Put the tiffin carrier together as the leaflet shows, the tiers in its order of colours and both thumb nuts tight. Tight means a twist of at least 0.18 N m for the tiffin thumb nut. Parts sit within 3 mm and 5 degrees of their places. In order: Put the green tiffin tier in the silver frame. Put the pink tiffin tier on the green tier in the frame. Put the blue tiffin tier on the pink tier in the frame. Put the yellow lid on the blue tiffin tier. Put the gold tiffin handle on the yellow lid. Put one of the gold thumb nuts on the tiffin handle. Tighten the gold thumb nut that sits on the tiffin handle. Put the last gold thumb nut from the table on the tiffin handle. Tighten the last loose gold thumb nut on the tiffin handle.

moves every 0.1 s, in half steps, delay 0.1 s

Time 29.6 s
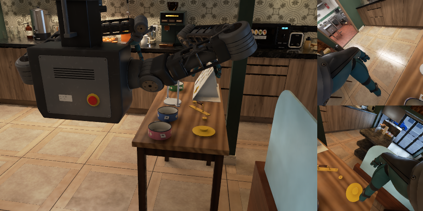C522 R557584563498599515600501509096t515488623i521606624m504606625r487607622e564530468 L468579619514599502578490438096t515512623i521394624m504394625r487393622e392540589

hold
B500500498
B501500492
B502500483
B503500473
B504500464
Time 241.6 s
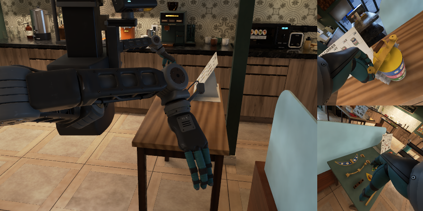C522 R524594388514599505527501404096t515488623i521606624m504606625r487607622e431540364 L519613687500600500406500533021t515470624i523434625m506434625r490459557e432570642

L501500496500538500500
hold
Lt502489497i500503499r499499499
hold
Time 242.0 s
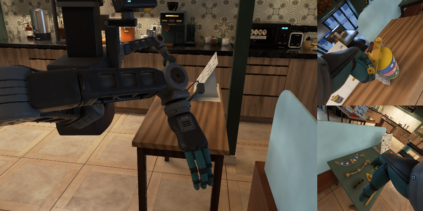C522 R524594388514599505527501404096t515488623i521606624m504606625r487607622e431540364 L519613687501600500418501557020t514471624i524436625m506435625r490457556e437572642

L500498498500496500500t501493498i500502499m500502499
L500494500502490500500t500499500i500501500m500501500r501501501
L500492500502472500500t500502500i500498500m500498500
L500492502502434502500t500504500i500496500m500496500
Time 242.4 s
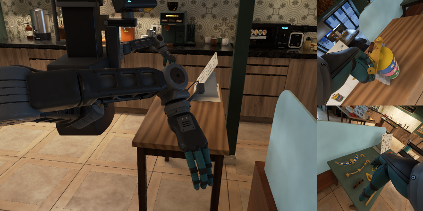C522 R524594388514599505527501404096t515488623i521606624m504606625r487607622e431540364 L519612687501600500411501546024t514473624i524435625m506434625r490458556e435571642

L497496503500404502500t500504500i500495500m500495500
L498500502500396500500m500497500e413468477
L498502500500402498500i500498500
L500500498500408498500t501501500i500498500r500501504
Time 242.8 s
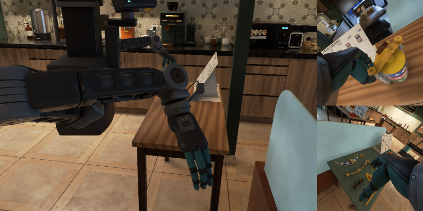C522 R524594388514599505527501404096t515488623i521606624m504606625r487607622e431540364 L518612687500600500402500478031t514477624i524431625m506430625r490458557e419564638

L500498498500414498500m501499500r500501505
L502498498500416498500r500502506
L502500500500416500500r500501506
L502500500500414500500e524482503
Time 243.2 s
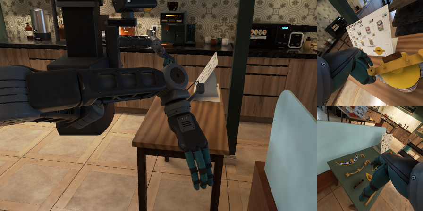C522 R524594388514599505527501404096t515488623i521606624m504606625r487607622e431540364 L519612687500600500426500433033t515477624i524429625m506429625r491460563e417554636

L502500500500408500500
L502500500500398500500
L502500500502404500500e559526521
L502500500502440500500
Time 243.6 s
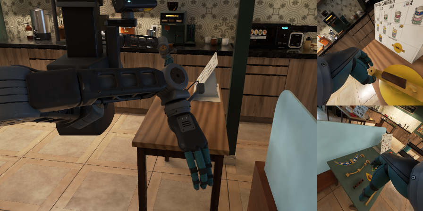C522 R524594388514599505527501404096t515488623i521606624m504606625r487607622e431540364 L519612687500600501489501401033t515477624i524429625m507429625r491460566e426556638

hold
hold
hold
hold
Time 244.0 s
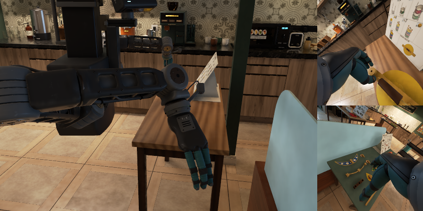C522 R524594388514599505527501404096t515488623i521606624m504606625r487607622e431540364 L519612687500600500492500400033t515477624i524429625m507429625r491460566e428558639

hold
L500504498500502500500t500490500i500508500m500509500
L503508495500504500500t500489500i500511500m500512500
L503508497500506500500t500495500i500508500m500508500
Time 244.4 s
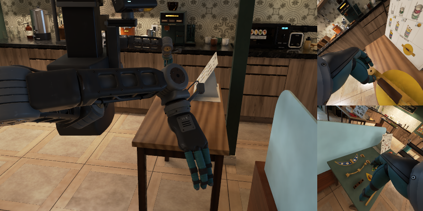C522 R524594388514599505527501404096t515488623i521606624m504606625r487607622e431540364 L519613686500600501491501400021t515471625i525435626m507435626r491460566e428558639

L500504498498506500500t501497499i499500500m500501499
L500504498498508500500t501492497i499500499m500502498r500500498
L500504498500516500500t501488496i499502498m500503497r500500497
L500504498500550500500t501490497
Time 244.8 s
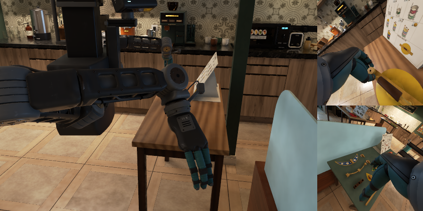C522 R524594388514599505527501404096t515488623i521606624m504606625r487607622e431540364 L519613686500600500485500401021t515470624i524435625m506434625r491460564e427557639

L498504498498586500500t501489497i499505499m500506498r500500497
L498502500500598500500t501490498r500500497
L498502498500590498500
L498502498500584498500r500500497
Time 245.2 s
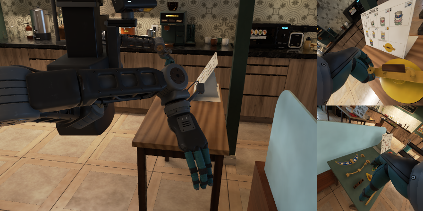C522 R524594388514599505527501404096t515488623i521606624m504606625r487607622e431540364 L519613686500600501426500432020t515470624i524435625m506434625r491460560e418554636

L498502498498580500500
L498502500500580500500r500499497
L500502500500582500500
L500502500500588500500
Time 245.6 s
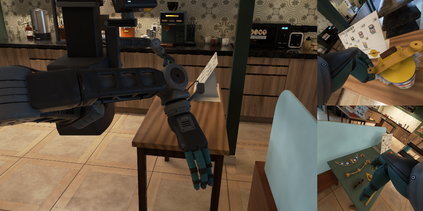C522 R524594388514599505527501404096t515488623i521606624m504606625r487607622e431540364 L519613687500600501403500475020t515470624i524435625m506434625r491459557e418562637

L502502498500592500500t500490497r499499499
L502504498500600500500
L504502499500606500500
L505502497500578500500r500498499
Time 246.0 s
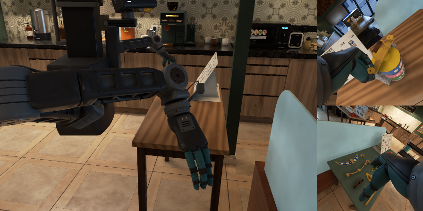C522 R524594388514599505527501404096t515488623i521606624m504606625r487607622e431540364 L519613687501600500413501549020t515471624i524436625m506436625r490458556e432570642

L503502497500538500500
Li500502499m500503499
hold
hold
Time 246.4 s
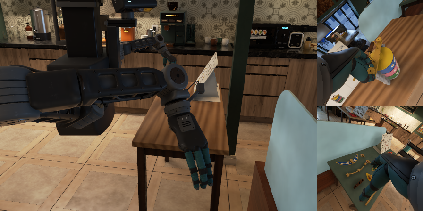C522 R524594388514599505527501404096t515488623i521606624m504606625r487607622e431540364 L519613687502600500417501556020t515471624i524436625m506436625r490456556e437572642

L502498498500494502500t500493499m500502500
L502496498500480502500t500499500i500501500m500501500
L500496498502444502500t500502500i500498500m500498500
L498498500502410502500t500503499i500496500m500496499
L496498499500398500500t501503499i500495500m500495499e409468478
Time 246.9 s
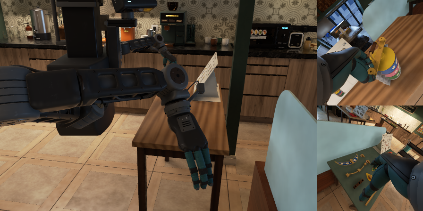C522 R524594388514599505527501404096t515488623i521606624m504606625r487607622e431540364 L519612687500600501406500534024t514474625i524435625m506435625r490456556e427568641

L496500499500400498500m500496500
L498498500500406498500r500501503
L500498500500412498500i500498501m500498501r500501505
L502498498500416498500r500501505
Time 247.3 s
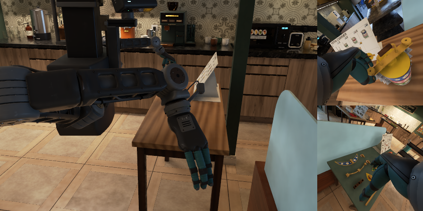C522 R524594388514599505527501404096t515488623i521606624m504606625r487607622e431540364 L519612686500600500406500467031t515477624i524431625m506430625r490457557e417560637

L502498498500416500500r500501505e508462493
L500498500500416500500r500501505
L502498500500412500500t500500501r500501504e529498508
L502500500500402500500r500501503
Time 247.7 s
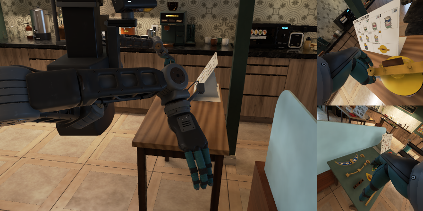C522 R524594388514599505527501404096t515488623i521606624m504606625r487607622e431540364 L519612686500600500439500420032t515477624i524430626m506429625r490458564e420554636

L502500500500398500500r500501502
L500500502502430500500
L500500502500470500500i500499500
L498500500500494500500
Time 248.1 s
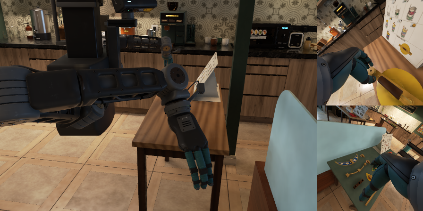C522 R524594388514599505527501404096t515488623i521606624m504606625r487607622e431540364 L519612686500600501491501400032t515477625i524430626m506429625r490460566e428557639

hold
hold
L502506502500502502500t500494500i500512500m500511500
L503510503500504500500
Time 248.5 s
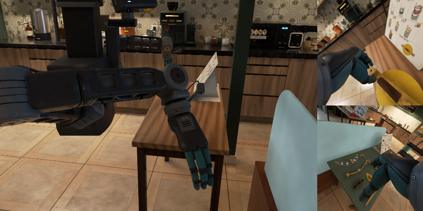C522 R524594388514599505527501404096t515488623i521606624m504606625r487607622e431540364 L519612686500600500492500400033t515477625i524429626m506429625r490460566e428557639

L504510501500506500500t500494500i500506500m500505500
L500504498500506500500t500498499i499503499m500501499
L501504496498506500500t501493498i499503499m500502499r500500499
L500502498498514500500t501489497i499506498m500505498r500500497
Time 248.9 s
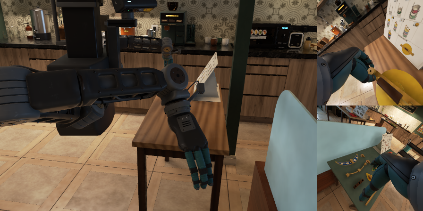C522 R524594388514599505527501404096t515488623i521606624m504606625r487607622e431540364 L520613687500600500488500401022t515473624i524436626m506436625r490460566e428557639

L502502498500550500500t501488497i499508498m500506498
L503502497500588500500r500500497
L501502496500598500500r500500497
L498502498500590498500
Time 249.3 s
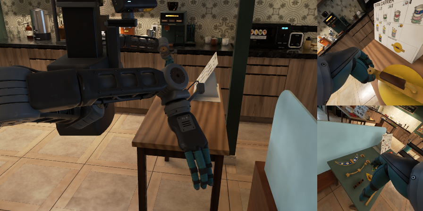C522 R524594388514599505527501404096t515488623i521606624m504606625r487607622e431540364 L520613687499600500449500414020t515472624i524437626m506436625r490460563e420554636

L498502498500584498500r500500497e476524499
L498502500500582500500
L498504500500580500500r500499497
L500504500500582500500
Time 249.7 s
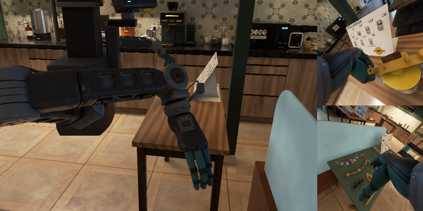C522 R524594388514599505527501404096t515488623i521606624m504606625r487607622e431540364 L519613687500600501407501462020t515472624i524438626m506437625r490459559e417560637

L500504500500586502500
L500504500500592502500r500499498
L500502500500600502500
L500502500500606500500
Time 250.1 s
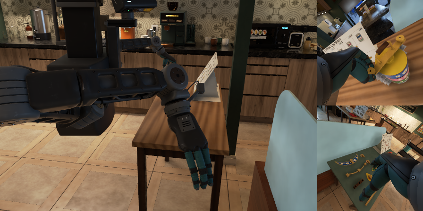C522 R524594388514599505527501404096t515488623i521606624m504606625r487607622e431540364 L519613687501600500403500524020t516472624i524438626m506437625r490458557e427569641

L500502500500580500500
hold
L500502500500508502500
hold
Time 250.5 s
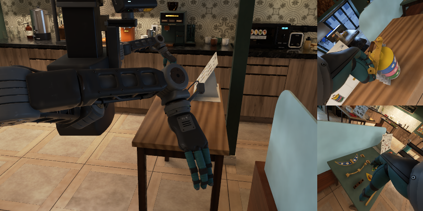C522 R524594388514599505527501404096t515488623i521606624m504606625r487607622e431540364 L519613687502600500417501556020t517473624i524438626m507438625r490458556e438572642

hold
L498496500502494500500t499493498i499504499m500502499r500499500
L498492502502482500500t500499500i500501500m500501500r500499500
L496492501500446502500t500502500i500498500m500498500r500501500
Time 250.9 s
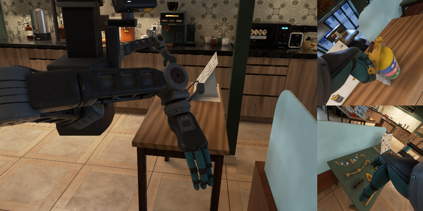C522 R524594388514599505527501404096t515488623i521606624m504606625r487607622e431540364 L519613687501600501415500552021t516473624i525437626m507437625r490457556e436571642

L495494503500412502500t501504500i500496500m500497500r500501500
L494496501500398500500t501506500i500491500m500493500r500501502
L496500499500402498500t500504500i499492499m500493500r500501505e429462478
L498500498500408498500t499501500i499495499m500494499r500502506
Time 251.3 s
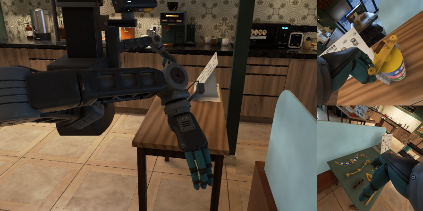C522 R524594388514599505527501404096t515488623i521606624m504606625r487607622e431540364 L519612687499600500400500491034t517479625i525429626m507430625r490458558e420565639

L500500498500412498500i499499500m500498500r500501506
L500498498500416500500t499499500i500501500r500501505
L502498498500416500500m500501500e506462493
L504500499500416500500m500501500r500500502
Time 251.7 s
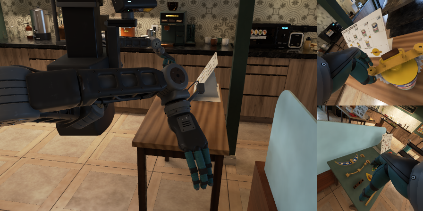C522 R524594388514599505527501404096t515488623i521606624m504606625r487607622e431540364 L519612686499600500423499436034t516478625i524429625m507428625r490460565e417555636

L502500498500412498500e527496508
L502500500500402500500
L502498500500398498500
L502500502500428500500
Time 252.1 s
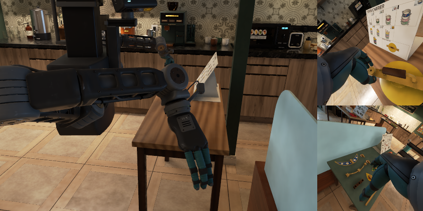C522 R524594388514599505527501404096t515488623i521606624m504606625r487607622e431540364 L519612686500600500469500405034t516478625i524429625m507429625r490460566e425556638

hold
hold
L498500500
L500500498500500500500
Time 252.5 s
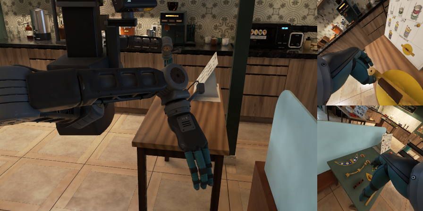C522 R524594388514599505527501404096t515488623i521606624m504606625r487607622e431540364 L519612687500600500491500400034t516478625i524429625m507429625r490460566e428557639

hold
L500500500
L500502500t499488500i500512500m500512500
L502508500500504500500t500496499i500502500m500502500
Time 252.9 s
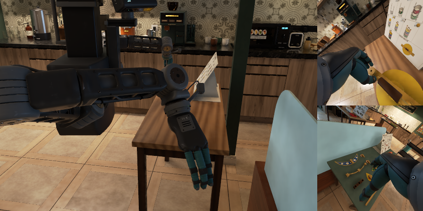C522 R524594388514599505527501404096t515488623i521606624m504606625r487607622e431540364 L519612687500600500491500400030t515476625i524431626m507431625r490460566e428557639

L502510500t500496500i500504500m500503500
L502506500500506500500t500498499i499502499m500501499
L502502500500506500500t501493499i499506499m499505499r500500499
L500500500500508500500t501489497i499507498m499507498r500500497
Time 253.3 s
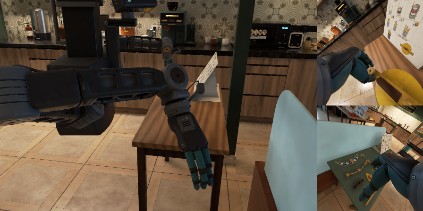C522 R524594388514599505527501404096t515488623i521606624m504606625r487607622e431540364 L520613687500600500488500401023t515473624i524435625m507434625r490460566e428557639

L500500498500530500500t501487497i499507499
L499500496500570500500r500500497
L498498498500596500500r500500497
L498498498500596500500i499506498
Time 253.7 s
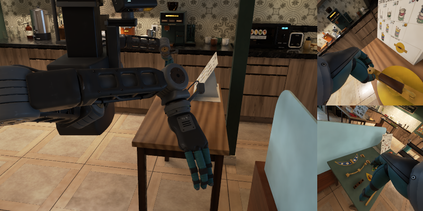C522 R524594388514599505527501404096t515488623i521606624m504606625r487607622e431540364 L519613686499600500457500410020t516470624i524436626m506435625r490460562e421554637

L498500500500586498500t500490497m501506498r500500497e470518496
L500500500498582498500
L500500500498582500500t499490497r500499497
L500500500500584500500
